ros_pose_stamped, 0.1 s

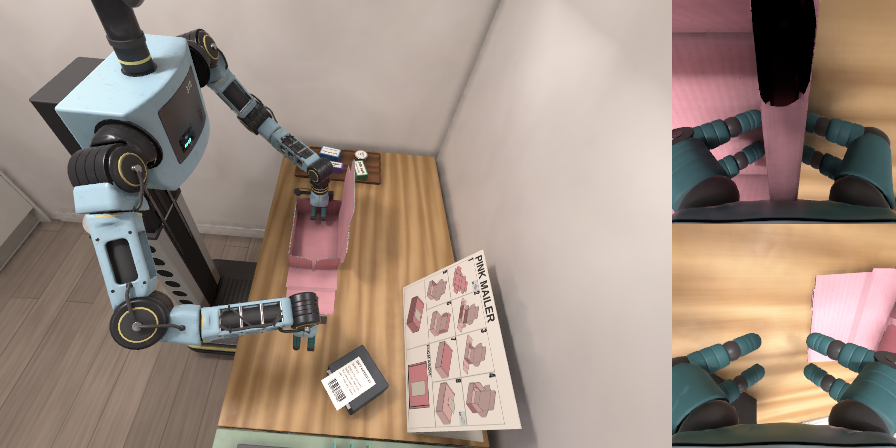R 434 -321 61, -1 21 -98, -2 98 21, 40, tips 18 -28 112, 19 28 112, -19 28 112, -19 -28 112. L 427 134 -3, 0 -1 -100, -2 100 -1, 24, tips 19 14 109, 19 -26 110, -19 -26 110, -19 15 109. Base. Camera 481 -644 950, 1 61 -79, 100 6 6
right_pose: {position: {x: 0.4341, y: -0.3209, z: 0.0608}, orientation: {x: 0.010, y: -0.994, z: -0.107, w: 0.003}}
right_gripper: {position: 0.0396}
right_thumb: {thumb_x: 0.0185, thumb_y: -0.0279, thumb_z: 0.1123}
right_index: {index_x: 0.0186, index_y: 0.0279, index_z: 0.1121}
right_middle: {middle_x: -0.0186, middle_y: 0.0282, middle_z: 0.1124}
right_ring: {ring_x: -0.0186, ring_y: -0.0280, ring_z: 0.1123}
left_pose: {position: {x: 0.4272, y: 0.1343, z: -0.0029}, orientation: {x: -0.011, y: 1.000, z: -0.003, w: 0.002}}
left_gripper: {position: 0.0239}
left_thumb: {thumb_x: 0.0186, thumb_y: 0.0142, thumb_z: 0.1089}
left_index: {index_x: 0.0186, index_y: -0.0259, index_z: 0.1102}
left_middle: {middle_x: -0.0186, middle_y: -0.0260, middle_z: 0.1103}
left_ring: {ring_x: -0.0186, ring_y: 0.0152, ring_z: 0.1087}
base: {forward: 0.0000, left: 0.0000, turn_left: 0.000}

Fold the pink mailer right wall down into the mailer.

right_pose: {position: {x: 0.4359, y: -0.3338, z: 0.0609}, orientation: {x: 0.010, y: -0.993, z: -0.119, w: 0.002}}
right_gripper: {position: 0.0399}
right_index: {index_x: 0.0186, index_y: 0.0279, index_z: 0.1120}
right_middle: {middle_x: -0.0186, middle_y: 0.0284, middle_z: 0.1116}
right_ring: {ring_x: -0.0186, ring_y: -0.0285, ring_z: 0.1125}
left_pose: {position: {x: 0.4256, y: 0.1363, z: -0.0100}, orientation: {x: -0.012, y: 1.000, z: 0.000, w: 0.000}}
left_gripper: {position: 0.0165}
left_thumb: {thumb_x: 0.0186, thumb_y: 0.0092, thumb_z: 0.1089}
left_index: {index_x: 0.0186, index_y: -0.0218, index_z: 0.1092}
left_middle: {middle_x: -0.0186, middle_y: -0.0220, middle_z: 0.1093}
left_ring: {ring_x: -0.0186, ring_y: 0.0102, ring_z: 0.1087}
base: {forward: -0.0001, left: -0.0001, turn_left: 0.000}
